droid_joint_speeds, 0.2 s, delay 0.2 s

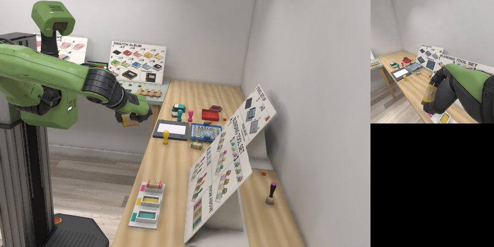R joints -8 128 94 63 145, 445 -282 305, -25 53 -81, 86 51 7, 45, tips 15 16 124, 23 76 126, 7 76 125, -10 43 56. Torso joints 557. Base. Camera 673 -1153 675, -6 92 -39, 99 11 10

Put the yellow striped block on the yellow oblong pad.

[-0.40, 0.05, 0.24, -0.86, -0.07, 0.69, 0.000, 0.000, 0.000, 0.000, 0.000, 0.000, 0.000, 0.000, 0.000, 0.000, 0.000, 0.000, 0.000, 0.000, 0.000, 0.00]
